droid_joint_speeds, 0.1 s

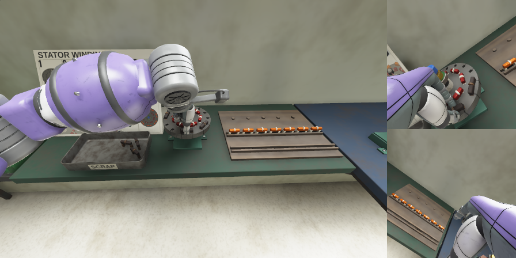R joints 28 92 57 106 95 -103 18, 391 -431 315, 0 0 -100, 100 0 0, 72, tips 15 -12 123, 15 106 124, 6 43 74, -10 40 66. L joints 118 24 -76 111 51 -98 79, 534 2 98, 0 0 -100, -100 0 0, 0, tips 15 -36 124, 16 -58 125, 7 -44 73, -10 -40 65. Torso joints 304. Base. Head -3 41. Camera 202 -4 383, 75 -3 -66, -4 -100 0

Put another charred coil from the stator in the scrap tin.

[0.00, 0.00, 0.00, 0.00, 0.00, 0.00, 0.00, 0.25, 0.000, 0.000, 0.000, 0.000, 0.000, 0.000, 0.000, 0.000, 0.000, 0.000, 0.000, 0.000, 0.01, 0.00, 0.02, 0.00, 0.02, -0.01, -0.01, 1.00, 0.000, 0.000, 0.000, 0.000, 0.000, 0.000, 0.000, -0.001, -0.017, 0.000, 0.000, -0.012, 0.000, 0.000, 0.000, 0.00, 0.00, 0.00]
